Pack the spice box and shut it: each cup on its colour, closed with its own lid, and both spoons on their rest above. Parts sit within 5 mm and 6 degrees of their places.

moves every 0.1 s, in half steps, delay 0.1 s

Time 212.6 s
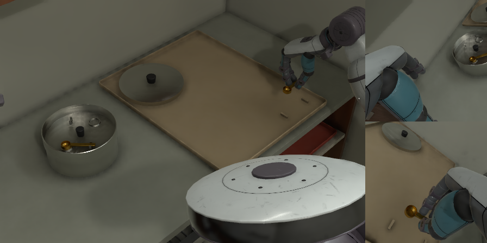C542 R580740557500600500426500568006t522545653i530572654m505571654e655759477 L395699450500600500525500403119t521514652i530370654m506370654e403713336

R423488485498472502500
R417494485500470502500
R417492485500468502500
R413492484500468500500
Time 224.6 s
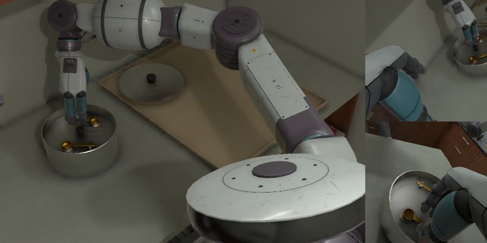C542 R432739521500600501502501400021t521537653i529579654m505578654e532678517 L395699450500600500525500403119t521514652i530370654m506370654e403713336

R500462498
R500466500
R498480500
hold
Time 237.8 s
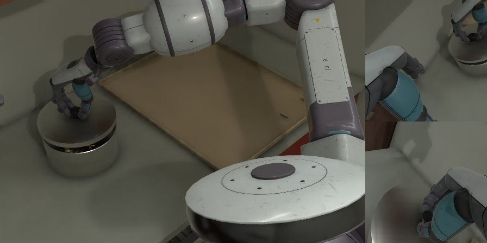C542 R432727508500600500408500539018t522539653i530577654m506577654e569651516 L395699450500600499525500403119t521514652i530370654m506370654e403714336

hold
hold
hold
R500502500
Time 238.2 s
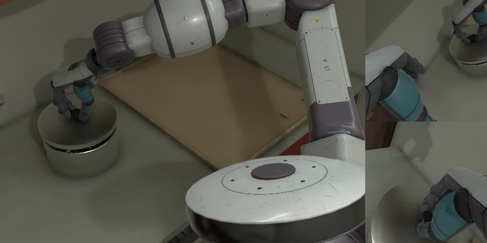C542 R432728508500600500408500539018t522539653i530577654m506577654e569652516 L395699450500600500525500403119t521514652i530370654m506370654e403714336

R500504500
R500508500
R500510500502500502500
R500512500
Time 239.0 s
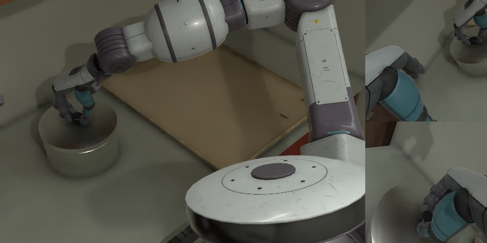C542 R433732509499600501408499539018t522539653i530577654m506577654e569653516 L395699450500600500525500403119t521514652i530370654m506370654e403714336

R500506500
R500506500
hold
R500502500
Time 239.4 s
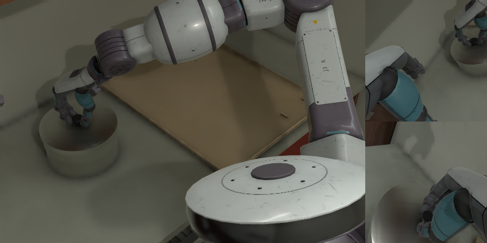C542 R433734509499600501408499539018t522539653i530577654m506577654e569653517 L395699450500600500525500403119t521514652i530370654m506370654e403714336

Rt504525491i499483494
hold
hold
R500500498
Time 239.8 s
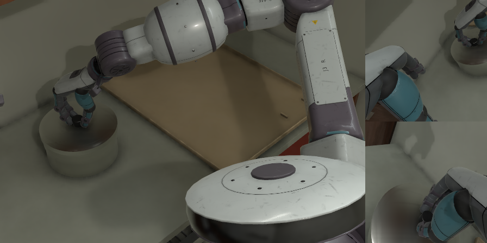C542 R433734509499600501408499539018t522539653i530577654m506577654e569654517 L395699450500600500525500403119t521514652i530370654m506370654e403714336

R500502498
R500506500
R502506500
R502506500
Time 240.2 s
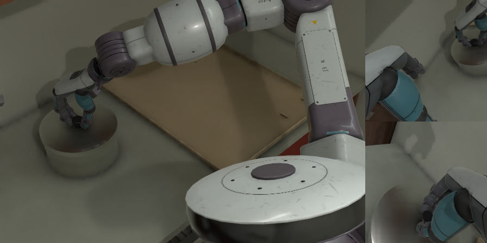C542 R433735509499600501408499539018t522539653i530578654m506577654e569654517 L395699450500600500525500403119t521514652i530370654m506370654e403714336

R500506500
R500506500
R500508500
hold
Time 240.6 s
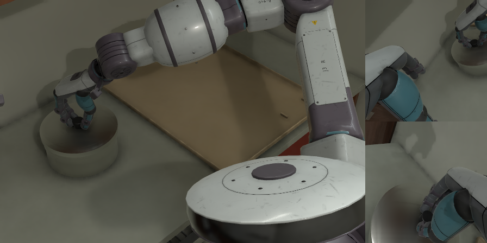C542 R433735509499600501408499539018t522539653i530578654m506577654e569654517 L395699450500600500525500403119t521514652i530370654m506370654e403714336

R500510500
R500512502
R500514502
R500516502
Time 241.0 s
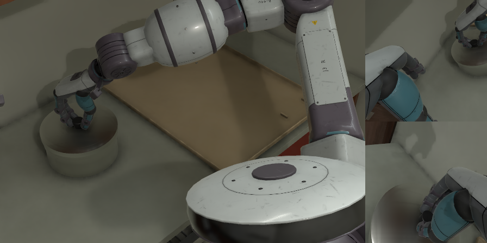C542 R433735509499600500408499539018t522539653i530578654m506577654e569654517 L395699450500600500525500403119t521514652i530370654m506370654e403714336

hold
hold
R500518502
R500520502
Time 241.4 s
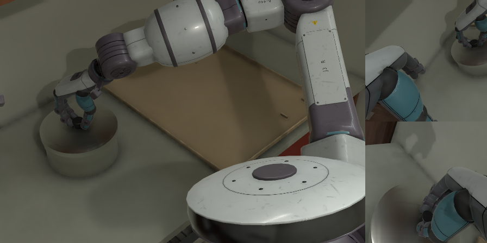C542 R433736509499600500408499539018t522539652i530577654m506577654e569654517 L395699450500600500525500403119t521514652i530370654m506370654e403714336

R500522502
R500524502
R500526502
R500526504t502525491m500492497
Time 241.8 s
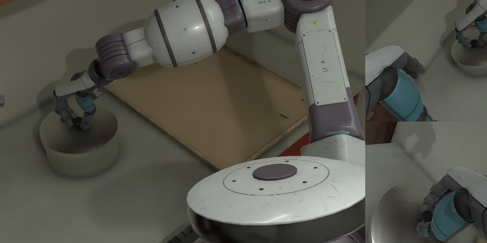C542 R433736509499600500408499539018t522539652i530577654m506577654e568654517 L395698450500600500525500403119t521514652i530370654m506370654e403714336

hold
hold
hold
R498520504
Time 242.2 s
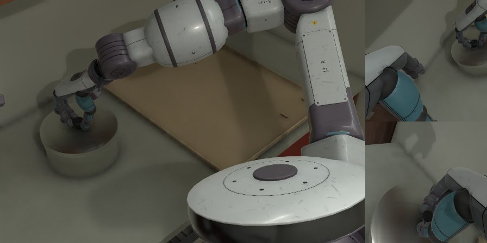C542 R433736508499600500408499539018t522539652i530577654m506577654e568654517 L395698450500600500525500403119t521514652i530370654m506370654e403714336

R498516502
R498510502
R498506502
R498502502
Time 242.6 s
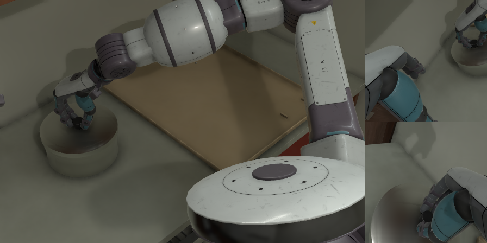C542 R433736509499600500408499539018t522539652i530577654m506577654e568654517 L395699450500600500525500403119t521514652i530370654m506370654e403714336

R498498502e504506504
R500496502
R500494502
R500492502
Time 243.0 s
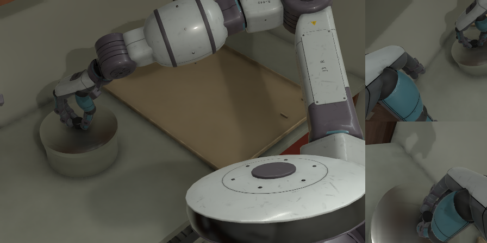C542 R433736509499600500408499539018t522539652i530577654m506577654e569655517 L395699450500600500525500403119t521514652i530370654m506370654e403713336

hold
hold
R500492500
hold
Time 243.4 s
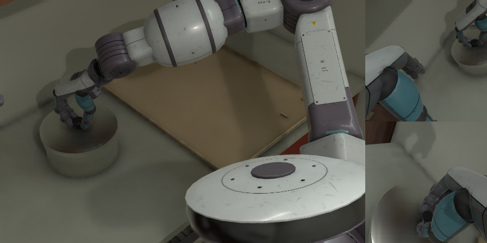C542 R433736509499600500408499539018t522538652i530577654m506577654e569655517 L395699451500600499525500403119t521514652i530370654m506370654e403714336

hold
R500494498
R500496498
hold
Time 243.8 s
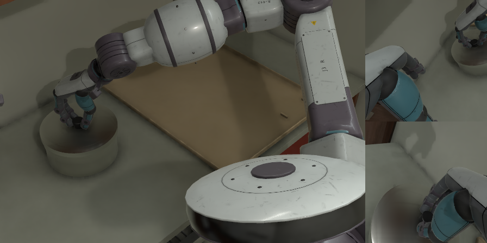C542 R433736509499600501408499539018t522539652i530577654m506577654e569655517 L395699451500600499525500403119t521514652i530370654m506370654e403713336

R500498500
hold
hold
Rt501513496i499492497m500496498
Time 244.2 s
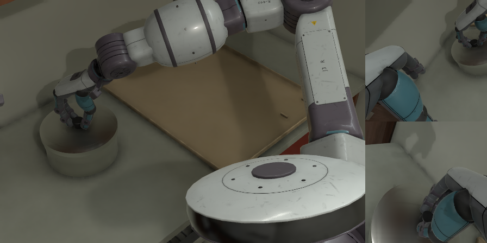C542 R433736509499600501408499539018t522539652i530577654m506577654e569655517 L395699450500600500525500403119t521514652i530370654m506370654e403713336

Rt500499500i500499500m500499500
Ri500501500m500501500
hold
Rt500500499i500501500m500501500
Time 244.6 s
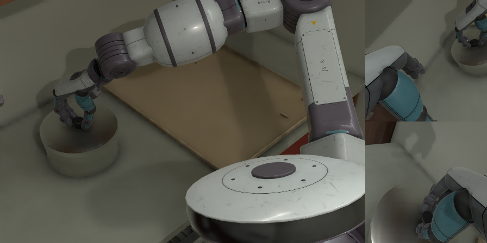C542 R432736509499600501408499539022t522536653i530579654m505578654e569655517 L395699450500600500525500403119t521514652i530370654m506370654e403714336

R500500498i500501500m500501500
Rt500496500i500505500m500506500
Rt500491501i500509500m501511500
Rt500488501i500511500m501514500
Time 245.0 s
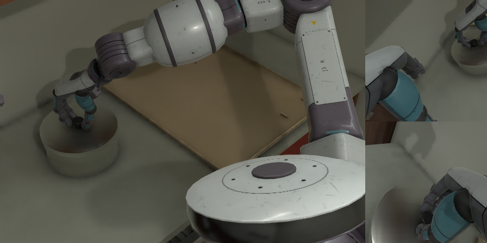C542 R432735509499600501408499539025t522535652i530581654m505580654e569655517 L395699450500600500525500403119t521514652i530370654m506370654e403714336

Rt500488501i500512500m500512500
Rt500489500i499511500m500510500
Rt500489500i499511500m500509500
Rt500489500i500511500m500510500
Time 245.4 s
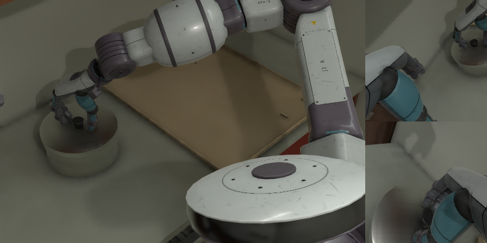C542 R432735509499600501408499539057t522520653i530597655m506597654e569655517 L395699450500600500525500403119t521514652i530370654m506370654e403714336

Rt500488500i500511500m500511500
Rt500488500i500511500m500511500
Rt500488500i500511500m500511500
Rt500489500i500511500m500511500
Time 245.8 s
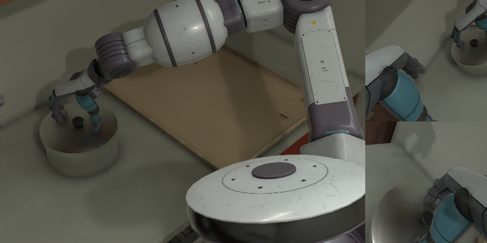C542 R432736509499600501408499539085t521505653i530611655m506611654e569655517 L395699450500600500525500403119t521514652i530370654m506370654e403714336

Rt500489500i500511500m500511500
Rt500489500i500511500m500511500
Rt500490499i500506500m500511500
Ri500506499
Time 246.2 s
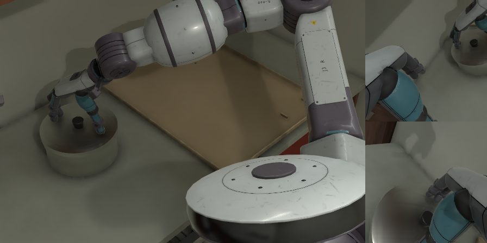C542 R432736509499600501408499539114t521491653i530626655m506625655e569655517 L395699450500600500525500403119t521514652i530370654m506370654e403714336

hold
hold
hold
hold
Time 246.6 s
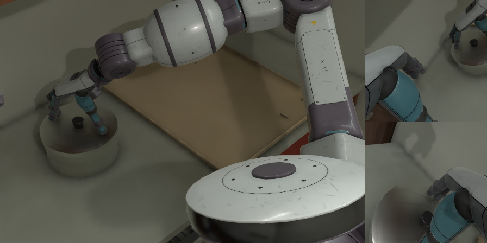C542 R432736509499600501408499539119t521487652i530629654m506630655e569655517 L395699450500600500525500403119t521514652i530370654m506370654e403714336

hold
hold
hold
hold
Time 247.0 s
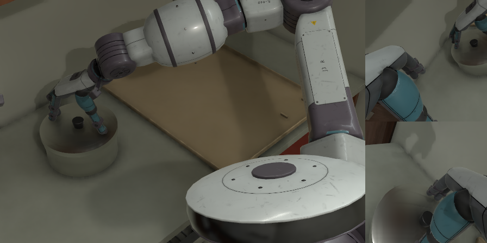C542 R432736509499600501408499539119t521486652i530629654m506630655e569655517 L395699450500600500525500403119t521514652i530370654m506370654e403714336

hold
hold
hold
hold
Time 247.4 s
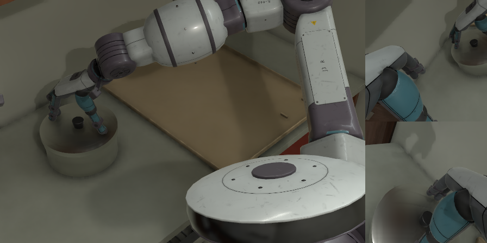C542 R432736509499600501408499539119t521486652i530629654m506630655e569655517 L395699450500600500525500403119t521514652i530370654m506370654e403714336

hold
hold
hold
hold
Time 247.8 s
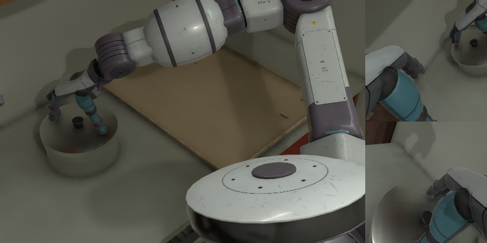C542 R432736509499600501408499539119t521486652i530629654m506630655e569655517 L395699450500600500525500403119t521514652i530370654m506370654e403714336

hold
hold
hold
hold
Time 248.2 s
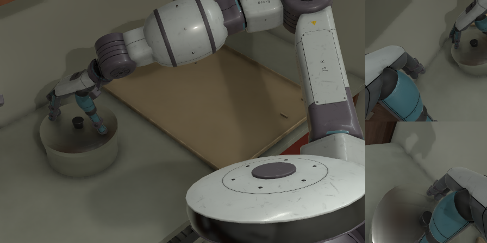C542 R432736509499600501408499539119t521486652i530629654m506630655e569655517 L395699450500600500525500403119t521514652i530370654m506370654e403714336

hold
hold
hold
hold
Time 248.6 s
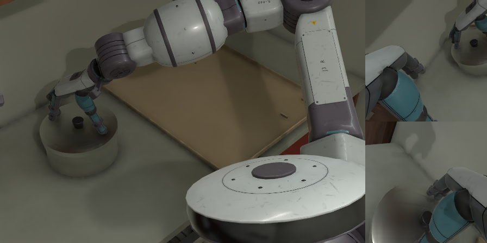C542 R432736509499600501408499539119t521486652i530629654m506630655e569655517 L395699450500600500525500403119t521514652i530370654m506370654e403714336

hold
hold
hold
hold
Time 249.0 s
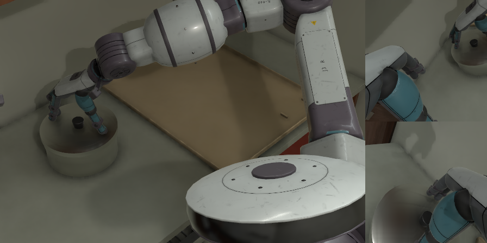C542 R432736509499600501408499539119t521486652i530629654m506630655e569655517 L395699450500600500525500403119t521514652i530370654m506370654e403714336

hold
hold
hold
R500498500
